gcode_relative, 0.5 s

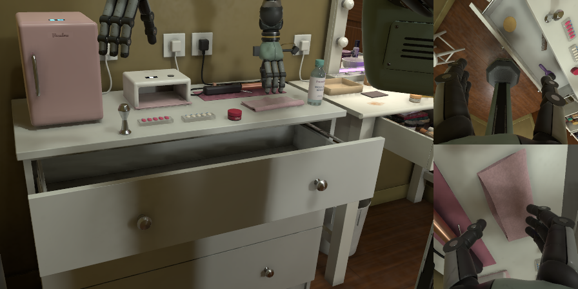R 413 -617 255, -7 7 -100, -55 83 9, 71, tips 0 -45 145, 23 44 146, 0 44 147, -23 44 146. L 560 -3 474, 0 0 -100, 0 -100 0, 126, tips 0 76 145, 23 -74 147, 0 -74 147, -23 -74 147. Camera 116 753 624, 30 -87 -39, -94 -34 4

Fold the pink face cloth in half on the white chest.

T1 G91 G1 X-13.7 Y13.8 Z3.9 A-3.8 B-2.2 C-46.2 S72.5
T2 G91 G1 X0.4 Y-0.2 Z-0.3
